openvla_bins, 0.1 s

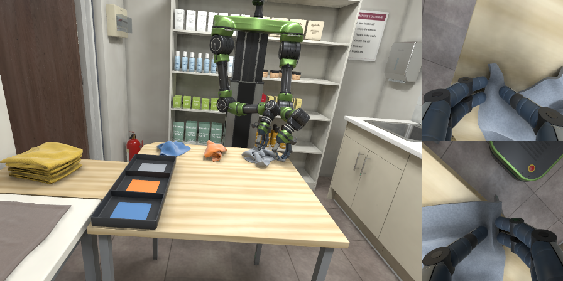R 292 40 1468, -7 94 34, 66 -21 72, 10, tips 0 -15 146, 12 12 147, -12 12 147. L 376 89 1349, -8 94 34, -95 3 -31, 15, tips 0 17 145, 12 -15 146, -12 -15 146. Base. Camera 534, 8 -94 -34

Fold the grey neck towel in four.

128 128 128 128 128 128 0 128 130 128 128 127 128 128 127 128 128 128 128 128 128 128 17 128 128 128 128 129 128 128 129 128 128 128 128
